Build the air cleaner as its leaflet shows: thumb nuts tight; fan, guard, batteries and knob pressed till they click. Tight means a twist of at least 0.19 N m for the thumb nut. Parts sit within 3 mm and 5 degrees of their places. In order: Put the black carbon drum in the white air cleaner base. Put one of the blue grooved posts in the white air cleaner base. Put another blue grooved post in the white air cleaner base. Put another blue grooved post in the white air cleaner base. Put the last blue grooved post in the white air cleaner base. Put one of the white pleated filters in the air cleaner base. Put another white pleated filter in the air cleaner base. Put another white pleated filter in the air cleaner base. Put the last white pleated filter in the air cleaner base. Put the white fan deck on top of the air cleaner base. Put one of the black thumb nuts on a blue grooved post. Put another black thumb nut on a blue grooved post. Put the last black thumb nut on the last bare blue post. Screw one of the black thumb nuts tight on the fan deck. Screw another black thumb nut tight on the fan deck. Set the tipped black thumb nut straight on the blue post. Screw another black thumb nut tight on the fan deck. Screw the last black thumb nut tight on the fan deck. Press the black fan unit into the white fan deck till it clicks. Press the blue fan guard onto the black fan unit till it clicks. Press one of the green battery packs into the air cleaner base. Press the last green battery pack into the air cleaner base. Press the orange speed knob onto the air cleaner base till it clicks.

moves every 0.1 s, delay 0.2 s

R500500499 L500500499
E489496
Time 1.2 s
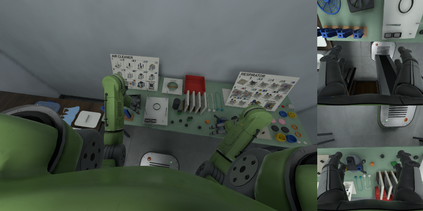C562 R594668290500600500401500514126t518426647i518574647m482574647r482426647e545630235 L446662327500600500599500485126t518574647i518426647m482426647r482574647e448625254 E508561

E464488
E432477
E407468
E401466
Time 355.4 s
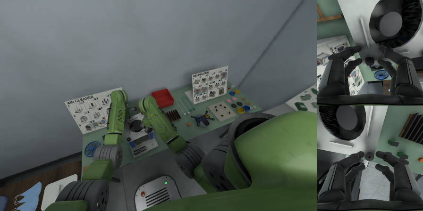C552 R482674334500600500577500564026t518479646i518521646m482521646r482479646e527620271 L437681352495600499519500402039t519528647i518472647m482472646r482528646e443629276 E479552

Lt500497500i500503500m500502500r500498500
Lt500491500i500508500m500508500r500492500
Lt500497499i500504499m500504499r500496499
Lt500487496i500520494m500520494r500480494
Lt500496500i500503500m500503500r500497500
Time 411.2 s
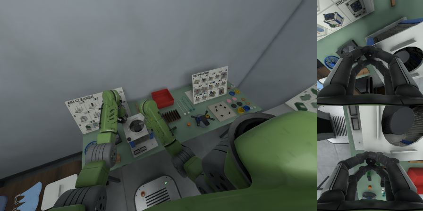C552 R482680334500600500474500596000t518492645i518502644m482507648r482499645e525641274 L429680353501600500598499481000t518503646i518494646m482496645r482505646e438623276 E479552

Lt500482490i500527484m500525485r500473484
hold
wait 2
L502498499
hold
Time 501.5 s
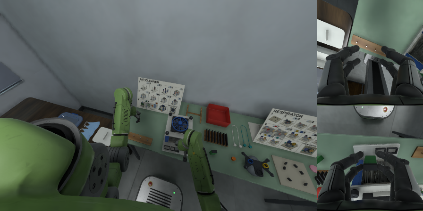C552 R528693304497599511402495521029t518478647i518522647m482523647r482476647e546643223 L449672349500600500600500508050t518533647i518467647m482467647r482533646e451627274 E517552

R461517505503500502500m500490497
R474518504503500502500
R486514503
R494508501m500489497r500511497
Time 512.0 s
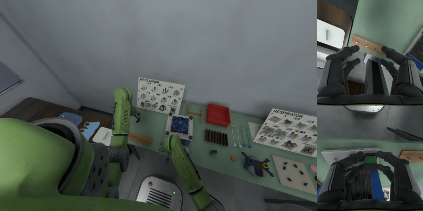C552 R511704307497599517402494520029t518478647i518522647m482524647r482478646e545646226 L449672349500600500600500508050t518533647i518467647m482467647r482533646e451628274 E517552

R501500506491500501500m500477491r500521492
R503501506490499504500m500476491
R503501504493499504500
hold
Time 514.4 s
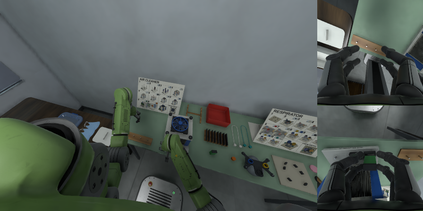C552 R511702308497598519402493521029t518478647i518522647m482522646r482476647e545646227 L449672349500600500600500508050t518533647i518467647m482467647r482533646e451627274 E517552

R499501499r500526490
R499502499500501499500r500526489
R499502499
hold
R500501499
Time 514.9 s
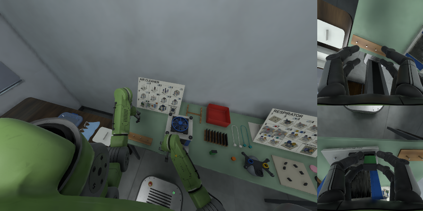C552 R510703308498598518403494522029t518478647i518522647m482523647r482477647e545646227 L449672349500600500600500508050t518533647i518467647m482467647r482533646e451627274 E517552

R500502499
R501502498
R502501497m500477491
R502501497499500499500
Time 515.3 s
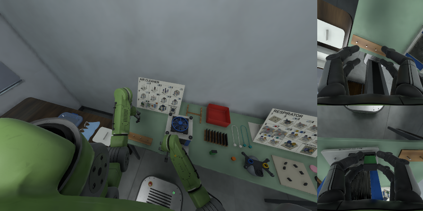C552 R510703308498598519402494521029t518478647i518522647m482523647r482477646e545646227 L449672349500600500600500508050t518533647i518467647m482467647r482533646e451627274 E517552

R502502498498500499500
R500502501495500498500r500526489
R500500503493500498500
R501500506490499501500
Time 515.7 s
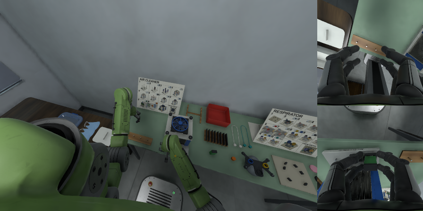C552 R511704308499599515402496521029t518478647i518522647m482524647r482478646e544646229 L449672349500600500600500508050t518533647i518467647m482467647r482533646e451628274 E517552

R502500507490499504500r500524490
R502501504493500504500m500475491r500524491
hold
R501503499
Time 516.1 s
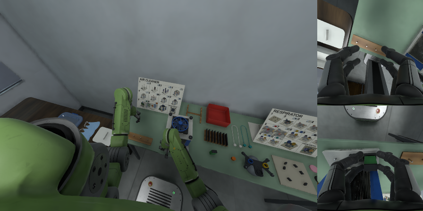C552 R511703310497600505402496521029t518478647i518522647m482524646r482478645e542645236 L449672349500600500600500508050t518533647i518467647m482467647r482533646e451628274 E517552

Rr500524492
hold
R501501499m500474491
R501499499
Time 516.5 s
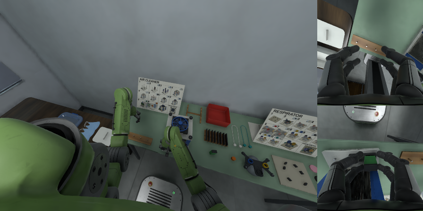C552 R511703310496600504402495521029t518478647i518522647m482524646r482478645e542645236 L449672349500600500600500508050t518533647i518467647m482467647r482533646e451628274 E517552

R500498498502500500500m500474490r500524492
R500497496505500499500r500524492
R499497494509500499500m500473490r500524492
R498497493511501498500r500524492
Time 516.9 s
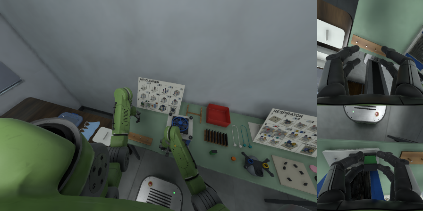C552 R511703309496600505402495521029t518478647i518522647m482524647r482478646e542645234 L449673349500600500600500508050t518533647i518467647m482467647r482533646e451627274 E517552

R499498494509501499500
hold
R500500499502500500500
Rr500525491
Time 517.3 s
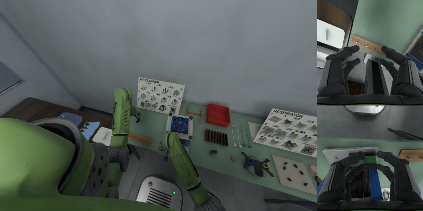C552 R510702308498598518402495521029t518478647i518522647m482523647r482476647e545646228 L449672349500600500600500508050t518533647i518467647m482467647r482533646e451628274 E517552

hold
Rr500525490
hold
Rr500526490
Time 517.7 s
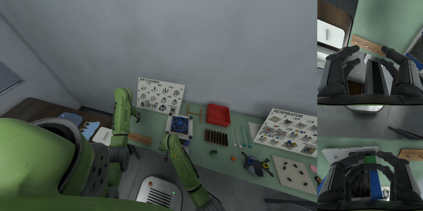C552 R510702308499598518402495521029t518478647i518522647m482522647r482476647e545646227 L449673349500600500600500508050t518533647i518467647m482467647r482533646e451627274 E517552

hold
hold
R501500500499500501500
R502501500499500503500r500526489
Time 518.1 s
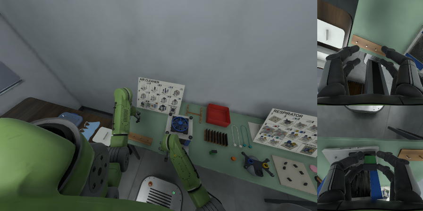C552 R510702308498598518402495521029t518478647i518522647m482523647r482477647e545646227 L449672349500600500600500508050t518533647i518467647m482467647r482533646e451627274 E517552

R502501499
R502501499
R500502499
R500503499
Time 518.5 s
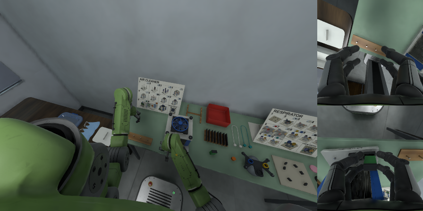C552 R511702308496598517403492521029t518478647i518522647m482523647r482477647e545646227 L449673349500600500600500508050t518533647i518467647m482467647r482533646e451627274 E517552

R501502497r500526489
R502500496
R502501497499500500500
R501501499497500499500
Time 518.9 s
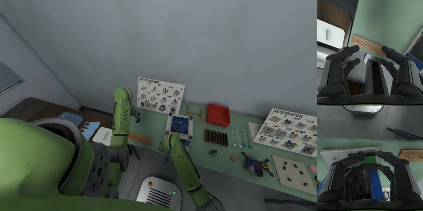C552 R511703308496598518403492521029t518478647i518522647m482523647r482477647e545646226 L449672349500600500600500508050t518533647i518467647m482467647r482533646e451627274 E517552

R501501501495500498500r500526489
R500501503493499498500
R501501506491499501500
R503502507490499504500
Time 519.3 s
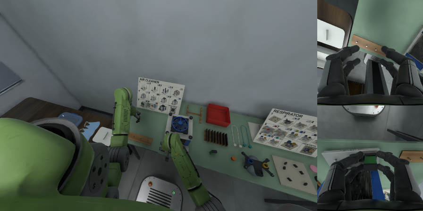C552 R511703308497599513402494521029t518478647i518522647m482523647r482478646e544646231 L449672349500600500600500508050t518533647i518467647m482467647r482533646e451628274 E517552

R503502504492500504500m500473489
hold
Rm500472489
Rm500471489r500523491
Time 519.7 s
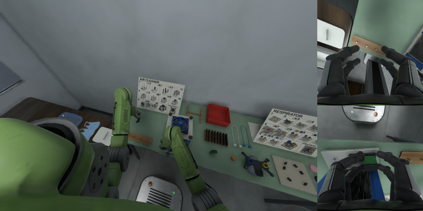C552 R511703310493600502403493521029t518478647i518522647m482525647r482479645e542645237 L449673349500600500600500508050t518533647i518467647m482467647r482533646e451628274 E517552

Rr500523492
R501501498
R501499498500500500500m500470488
R501498498502500499500r500522493
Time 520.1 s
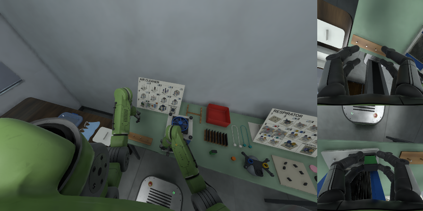C552 R511703310493600502403493521029t518478647i518522647m482525647r482479645e542645237 L449672349500600500600500508050t518533647i518467647m482467647r482533646e451628274 E517552

R500497497505500499500m500470488
R499497494509501499500
R499498493511501499500
R499499494509500499500m500472488
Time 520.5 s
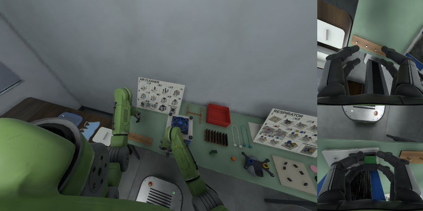C552 R511702309495600508403493521029t518478647i518522647m482522646r482476647e543645232 L449673349500600500600500508050t518533647i518467647m482467647r482533646e451627273 E517552

R499499497505500499500r500525491
hold
R500499500501500500500
Rr500526490
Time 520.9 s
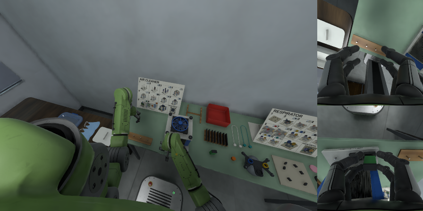C552 R511702309496598517403493521029t518478647i518522647m482522646r482476647e545646228 L449672349500600500600500508050t518533647i518467647m482467647r482533646e451628274 E517552

hold
hold
hold
Rm500473489r500527490
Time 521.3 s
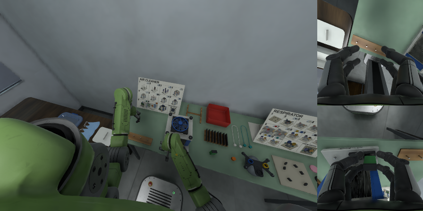C552 R511702308496598517403492521029t518478647i518522647m482522646r482476647e545646227 L449672349500600500600500508050t518533647i518467647m482467647r482533646e451627274 E517552

Rr500527489
R501500499
R500501498500501501500
R500501497501501501500
R500501497
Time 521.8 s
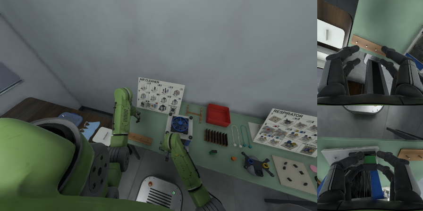C552 R511702308496598517403492521029t518478647i518522647m482522646r482476647e545646227 L449673349500600500600500508050t518533647i518467647m482467647r482533646e451627274 E517552

R500502498
R500503499m500474489r500528488
R501502498
R502501497
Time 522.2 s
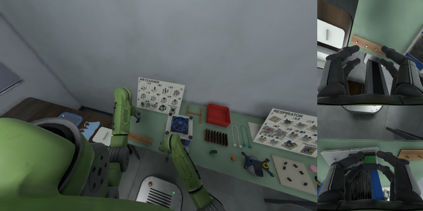C552 R510703308495598518403491522029t518478647i518522647m482522646r482476647e545646226 L449672349500600500600500508050t518533647i518467647m482467647r482533646e451627274 E517552

R502501496499500500500
hold
R501501500497500499500r500528488
R500500502494500498500
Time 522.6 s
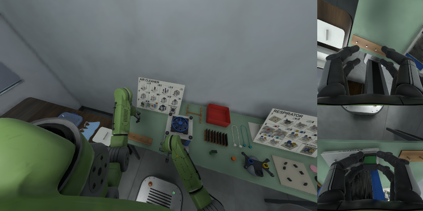C552 R511704307495598517403492522029t518478647i518522647m482522646r482477647e546646226 L449672349500600500600500508050t518533647i518467647m482467647r482533646e451627274 E517552

R500499505491499499500
R501500507490499503500
R502500506492500504500r500528488
hold
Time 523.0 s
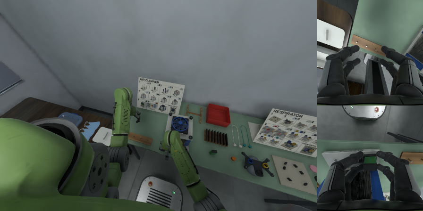C552 R511704309495600506403494521029t518478647i518522647m482523646r482477647e543645233 L449673349500600500600500508050t518533647i518467647m482467647r482533646e451628274 E517552

R501499499498500501500
hold
R500500499500500500500
Rt500494500i500506500m500479490r500523489
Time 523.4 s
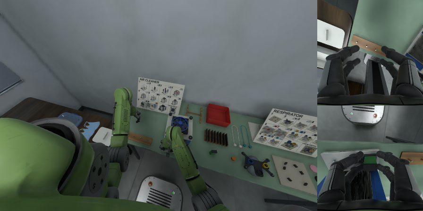C552 R511704309492600502403492522029t518478647i518522647m482523646r482477647e542645236 L449672349500600500600500508050t518533647i518467647m482467647r482533646e451627274 E517552

Rt500489500i500511500m500485492r500517491
Rt500491500m500487493r500515492
Rm500488494r500513493
Ri500502500m500489496r500511495
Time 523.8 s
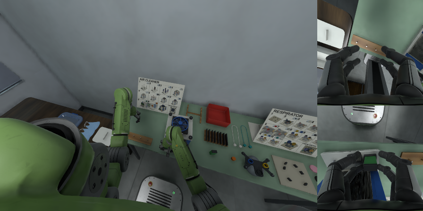C552 R511704309493600502403493522049t518468647i518532647m482524645r482478644e542645235 L449673349500600500600500508050t518533647i518467647m482467647r482533646e451627274 E517552

Rm500490497r500509497
Rm500492498r500507498
Rm500493498r500505499
Rm500495499r500503500
Rm500496500r500502500
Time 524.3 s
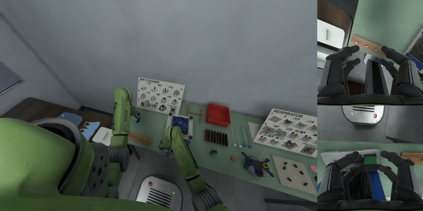C552 R511704309493600502403492522050t518467647i518533647m482525644r482477644e542645236 L449672349500600500600500508050t518533647i518467647m482467647r482533646e451627274 E517552

Rm500498500r500500501
Rm500500501r500499501
Rm500501501r500498501
Rm500503501r500497501
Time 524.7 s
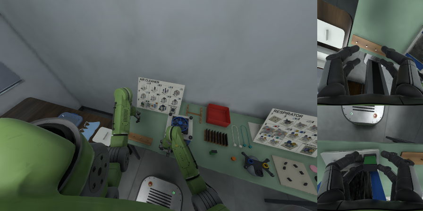C552 R511704309493600502403492522050t518467647i518533647m482525645r482475645e542645236 L449672349500600500600500508050t518533647i518467647m482467647r482533646e451627274 E517552

Rm500505501r500495501
R501501499m500506501r500494501
Rm500505501
Rr500497500
Rm500502500
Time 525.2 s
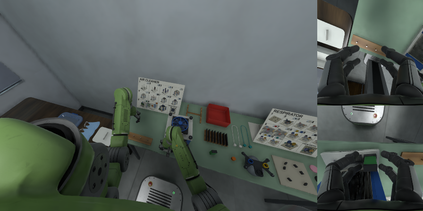C552 R511704309493600502403492522050t518467647i518533647m482531647r482469647e542645236 L449672349500600500600500508050t518533647i518467647m482467647r482533646e451628274 E517552

hold
R500499498
R500495498500500499500
R499490499500500498500
R498488500499499496500
R498489500498499494500
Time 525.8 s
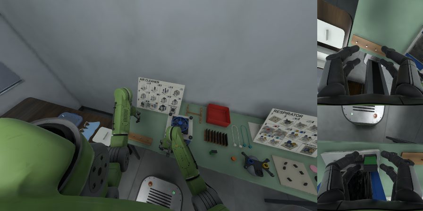C552 R511703309494600502403493522050t518467647i518533647m482533647r482467646e542645236 L449672349500600500600500508050t518533647i518467647m482467647r482533646e451627274 E517552

R498493500
R499496499500500498500
hold
hold
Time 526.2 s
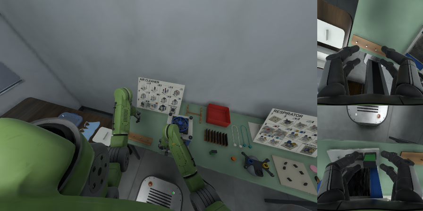C552 R511700310499600500402499521050t518467647i518533647m482533647r482467646e541644238 L449673349500600500600500508050t518533647i518467647m482467647r482533646e451628274 E517552

hold
hold
Rt500506500i500494500m500494500r500505500
Rt500511500i500489500m500489500r500511500
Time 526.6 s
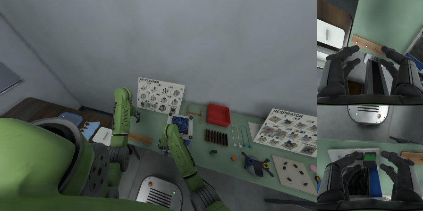C552 R511699309500600501402500521050t518467647i518533647m482533647r482467646e540644238 L449672349500600500600500508050t518533647i518467647m482467647r482533646e451627274 E517552

Rt500512500i500488500m500488500r500512500
Rt500513500i500488500m500488500r500512500
Rt500511500i500488500m500488500r500512500
Rt500506500i500495500m500494500r500505500
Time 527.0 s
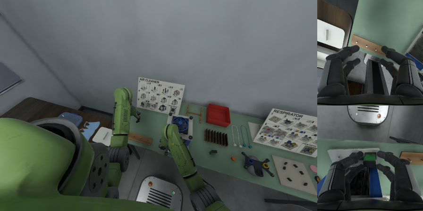C552 R511699309500600500402500521024t518481647i518521647m482521647r482479647e541644238 L449672349500600500600500508050t518533647i518467647m482467647r482533646e451627274 E517552

Rt500503500i500495500m500495500r500505500
Rt500503499i500496499m500496499r500503499
Rt500507497i500490496m500490496r500509496
Rt501500500i500499500m500498499r500501500
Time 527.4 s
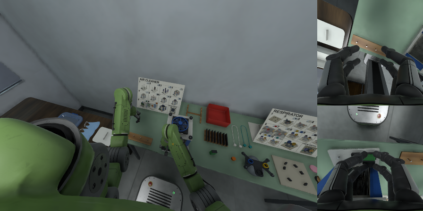C552 R511699309500600501402500521007t518489646i518512646m482513647r482487646e541644238 L449672349500600500600500508050t518533647i518467647m482467647r482533646e451628274 E517552

R500501499t500498501
R500504499m500503502
R500506499r500499501
R501508498t500499500
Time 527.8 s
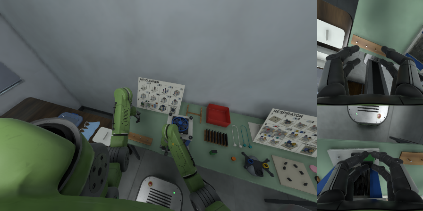C552 R510700310500600501402500521007t519489646i518511646m482510645r482488646e540644238 L449672349500600500600500508050t518533647i518467647m482467647r482533646e451627274 E517552

R501510497
R502511497m500502501
R502513497m500501501
R503513497m500500501r500496502
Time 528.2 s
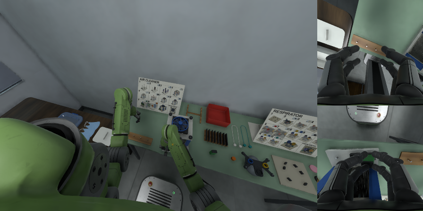C552 R510701310500600502402499521008t518488646i518512647m482513646r482490645e541644239 L449673349500600500600500508050t518533647i518467647m482467647r482533646e452628274 E517552

R503513497r500495503
Rm500498501r500494503
Rm500496501r500492504
Rm500495500r500490504
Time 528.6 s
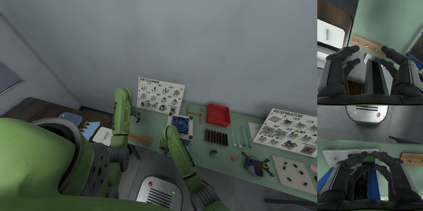C552 R510703310499600502402499521008t518488646i518512647m482516647r482493644e541645238 L449673349500600500600500508050t518533647i518467647m482467647r482533646e452628274 E517552

Rm500494500r500489505
R505505497m500494500r500488505
R505500497m500493499r500487505
R505495497m500492499r500487505
R504491498m500492498r500489504
R502491499m500491497r500493502
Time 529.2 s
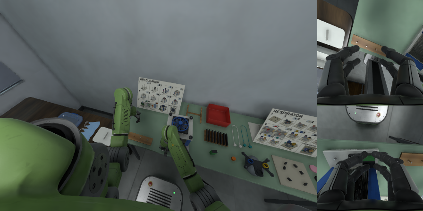C552 R510702310499600502402499521008t518488646i518512647m482516648r482488647e541644238 L449673349500600500600500508050t518533647i518467647m482467647r482533646e452628274 E517552

R501494499m500494497r500504498
Rm500502500r500508497
hold
hold
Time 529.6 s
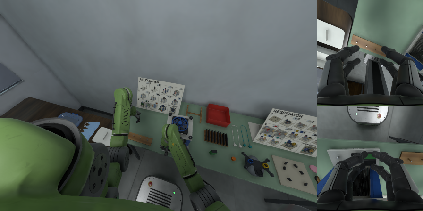C552 R510700309500600501402500521008t518488646i518512647m482508646r482482649e540644238 L449672349500600500600500508050t518533647i518467647m482467647r482533646e451627274 E517552

Rm500502500r500502499
E498500
E481500
E451500
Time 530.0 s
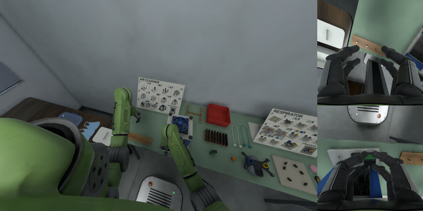C552 R511700309500600500402500521008t518488646i518512647m482511647r482488647e541644238 L449672349500600500600500508050t518533647i518467647m482467647r482533646e451627274 E517552

E417500
E394500
E389500
E406500
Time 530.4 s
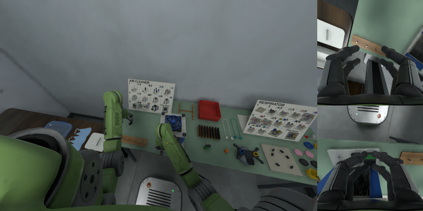C552 R493700311500600500400500500008t518488646i518512647m482512646r482488647e537644247 L425672337500600500596500528050t518533647i518467647m482467647r482533646e443627264 E505552

E439500
hold
hold
hold
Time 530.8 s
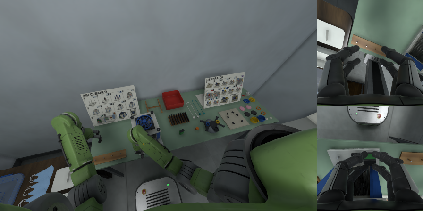C552 R464700305500600500407500464008t518488646i518512647m482512646r482488647e528644261 L390672304500600500579500561050t518533647i518467647m482467647r482533646e434627242 E484552

hold
hold
hold
R508490502t500497500i500503500m500503500r500497500
R518483506500499500500t500492500i500509500m500509500r500491500e508493497
